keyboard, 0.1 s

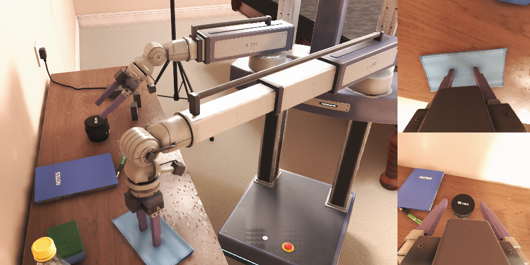R -306 540 985, -72 62 -31, -39 0 92, 80. L -113 629 560, 0 100 0, -63 0 78, 46. Camera 643, 0 54 84, 100 0 0

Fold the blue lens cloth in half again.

L> w1 x6
